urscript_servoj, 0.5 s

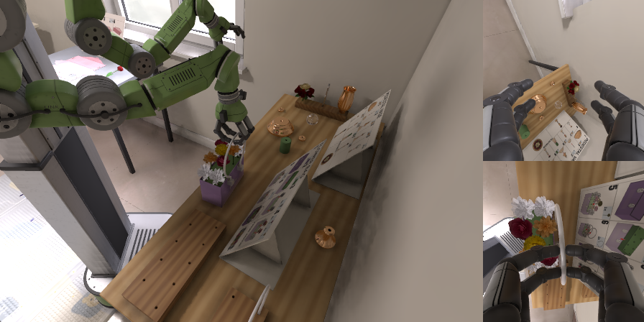R joints -28 -19 83 40 34 -119 95, 519 -17 1000, 13 -5 -99, 87 -47 14, 5, tips 18 -11 129, 18 9 130, -18 10 130, -18 -10 129. L joints 41 -16 51 90 153 98 -32, 514 533 1097, 53 41 -74, 58 46 67, 95, tips 18 56 147, 18 -55 147, -18 -55 147, -18 56 147. Torso joints 838. Base. Camera 507 -654 1535, 4 71 -70, 100 -3 2
servoj([-0.4811, -0.3384, 1.4485, 0.6955, 0.5854, -2.0781, 1.6550]) # right
rq_move(246) # right
set_thumb([0.018, -0.011, 0.129]) # right
set_index([0.018, 0.009, 0.130]) # right
set_middle([-0.018, 0.010, 0.130]) # right
set_ring([-0.018, -0.010, 0.129]) # right
servoj([0.7199, -0.2763, 0.8886, 1.5712, 2.6684, 1.7162, -0.5585]) # left
rq_move(63) # left
set_thumb([0.018, 0.056, 0.147]) # left
set_index([0.018, -0.055, 0.147]) # left
set_middle([-0.018, -0.055, 0.147]) # left
set_ring([-0.018, 0.056, 0.147]) # left
set_torso([0.838])
set_base([0.000, 0.000, 0.0000])

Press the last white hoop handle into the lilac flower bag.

servoj([-0.4816, -0.3378, 1.4507, 0.6972, 0.5849, -2.0787, 1.6565]) # right
rq_move(203) # right
set_thumb([0.018, -0.021, 0.130]) # right
set_index([0.018, 0.021, 0.130]) # right
set_middle([-0.018, 0.021, 0.131]) # right
set_ring([-0.018, -0.021, 0.130]) # right
servoj([0.7200, -0.2783, 0.8894, 1.5734, 2.6684, 1.7164, -0.5586]) # left
rq_move(62) # left
set_index([0.018, -0.056, 0.147]) # left
